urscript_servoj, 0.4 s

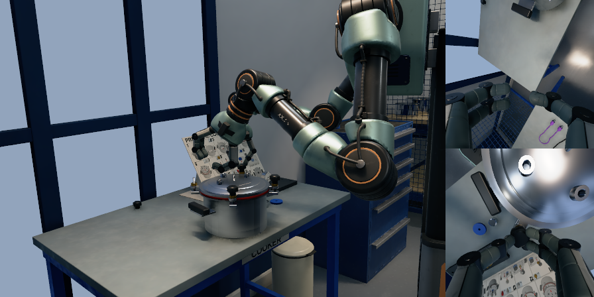R joints 28 -6 78 -6 -106 -42, 559 -193 200, 1 0 -100, 73 69 0, 16, tips 0 -16 144, 12 17 146, -12 17 146. L joints -12 28 141 19 -90 21, 436 283 320, 58 0 -81, -81 0 -58, 25, tips 0 22 130, 12 -20 131, -12 -20 130. Torso joints 943. Base. Camera -45 1125 556, 45 -87 -20, -89 -45 -4
servoj([0.4889, -0.1047, 1.3605, -0.0985, -1.8437, -0.7341]) # right
rq_move(223) # right
set_thumb([0.000, -0.016, 0.144]) # right
set_index([0.012, 0.017, 0.146]) # right
set_middle([-0.012, 0.017, 0.146]) # right
servoj([-0.2017, 0.4869, 2.4600, 0.3265, -1.5752, 0.3700]) # left
rq_move(205) # left
set_thumb([0.000, 0.022, 0.130]) # left
set_index([0.012, -0.020, 0.131]) # left
set_middle([-0.012, -0.020, 0.130]) # left
set_torso([0.943])
set_base([0.000, 0.000, 0.0000])

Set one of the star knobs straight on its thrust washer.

servoj([0.4836, -0.1000, 1.3339, -0.0915, -1.8207, -0.7314]) # right
rq_move(255) # right
set_thumb([0.000, -0.012, 0.144]) # right
set_index([0.012, 0.013, 0.145]) # right
set_middle([-0.012, 0.013, 0.145]) # right
servoj([-0.1925, 0.4746, 2.4548, 0.3222, -1.5834, 0.3591]) # left
set_index([0.012, -0.021, 0.130]) # left
set_base([0.000, 0.000, 0.0005])
